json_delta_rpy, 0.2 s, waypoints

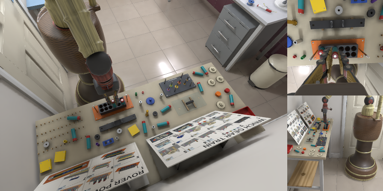R 608 -34 103, 0 0 -100, -21 -98 0, 16. Base. Camera 963 -107 774, -38 28 -88, 57 82 2

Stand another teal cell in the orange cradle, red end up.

{"arm": {"position": {"x": -0.2, "y": 0.2, "z": -5.8}, "rotation": {"roll": -0.1, "pitch": -0.1, "yaw": 0.0}, "grip": 0.00}}
